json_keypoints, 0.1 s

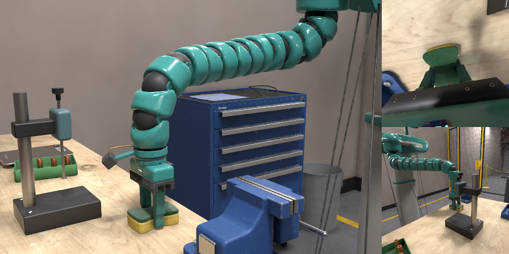R 763 -50 16, 0 0 -100, 0 -100 0, 44. Camera 1131 670 371, -53 -82 -20, -84 54 -1
{"arm": {"points": [763.0, -51.1, 135.7, 762.8, -18.3, 15.9, 762.9, -82.7, 15.6]}}

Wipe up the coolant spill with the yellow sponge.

{"arm": {"points": [763.1, -64.2, 134.7, 763.0, -33.0, 14.8, 763.1, -94.8, 14.6]}}
